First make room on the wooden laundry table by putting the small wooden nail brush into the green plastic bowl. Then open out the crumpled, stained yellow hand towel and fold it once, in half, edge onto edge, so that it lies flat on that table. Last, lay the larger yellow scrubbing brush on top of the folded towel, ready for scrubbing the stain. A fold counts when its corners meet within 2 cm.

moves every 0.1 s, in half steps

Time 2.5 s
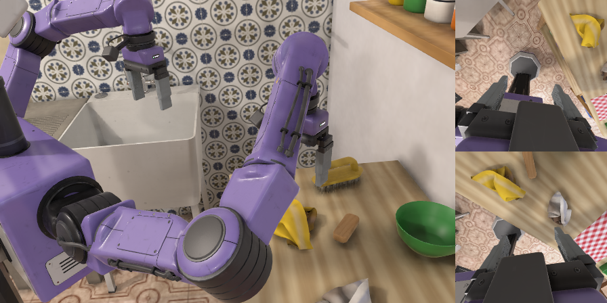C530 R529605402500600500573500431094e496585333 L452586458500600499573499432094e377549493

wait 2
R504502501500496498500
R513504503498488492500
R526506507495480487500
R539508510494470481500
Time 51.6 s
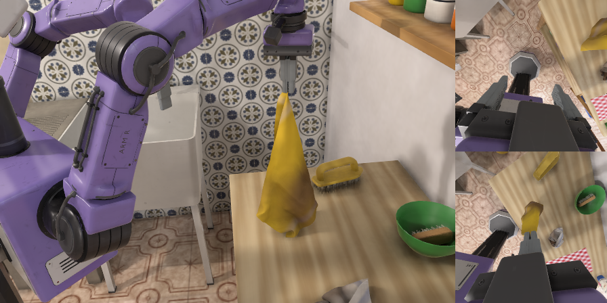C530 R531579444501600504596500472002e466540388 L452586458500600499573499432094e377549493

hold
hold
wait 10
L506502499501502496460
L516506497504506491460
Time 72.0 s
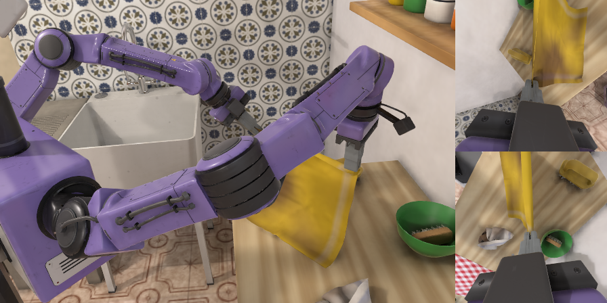C530 R562617422501599512561489578002e501573356 L516619473565576504433559454002e399557479

R580586569512502479500 L577584566496510480500
R577584568514502479500 L576584564494510483500
R574582562514502479500 L572582563494510483500
R569576559514502481500 L567578558493508485500
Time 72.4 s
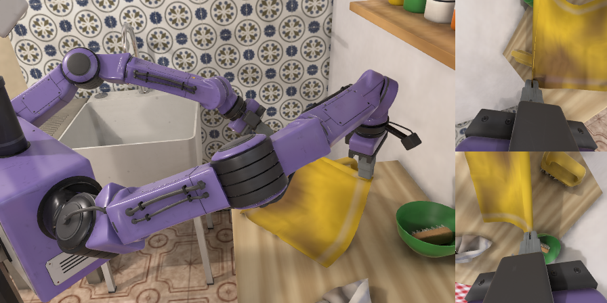C530 R574630432511598519560479577002e505577365 L528632482571570498436564457002e407573487

R555562548513502483500 L553566550493506487500
R540548537510502488500 L541550539
R523528522506500491500 L524530526
hold
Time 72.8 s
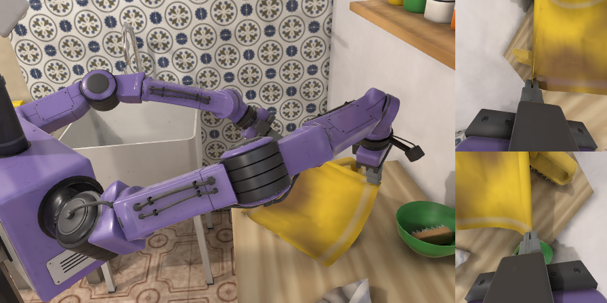C530 R581639439517596524559471575002e507581371 L536641489575566494438566457002e412589489

R505504503
hold
hold
hold
Le496510511
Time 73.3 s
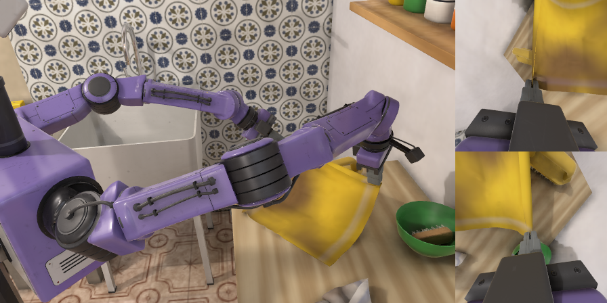C530 R582639440519595525558469575002e507582371 L536641489575566494439566457002e412590489

Le495518517
Le493528524
L498500502e495534524
Le495540524
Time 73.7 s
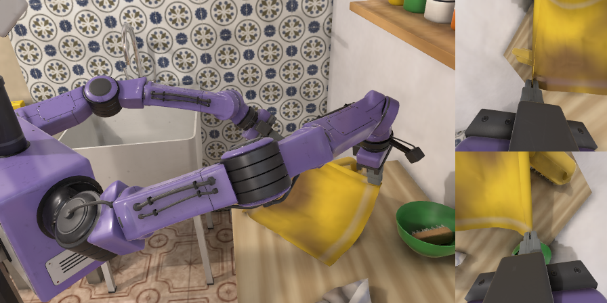C530 R582639439519595525558469575002e507582371 L536641489575566494438566457002e412593492

Le492542522
Le494548520
R500498500 Le493548516
L498500502e493552514
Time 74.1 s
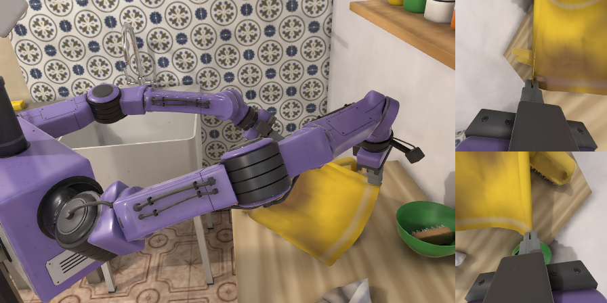C530 R582639439519595525558469575002e507582371 L536642489575566494438566456002e411600495

R494502493 L494502499500498502500e494536511
R487508484 L486506493501494506500
R473520467502500502500 L473512479504490511500
R461528451503500504500 L460516463506486517500
